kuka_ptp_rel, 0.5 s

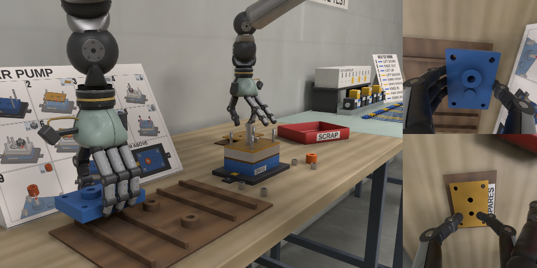R joints 83 19 -123 53 -56 15 -49, 644 -236 70, 0 0 -100, -100 1 0, 24, tips 0 -22 145, 23 103 129, 0 20 147, -23 102 129. L joints 85 60 -123 92 -52 -4 -59, 470 420 60, 0 0 -100, 100 -2 0, 78, tips 0 49 145, 23 -46 147, 0 -46 147, -23 -46 147. Torso joints 926. Base. Camera -32 738 287, 65 -73 -21, -75 -66 -1

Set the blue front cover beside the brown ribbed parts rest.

L: PTP_REL {A1 -0.67, A2 -0.73, A3 0.02, A4 -1.03, A5 0.44, A6 0.38, A7 -0.11}
L: GRIP(62.6)
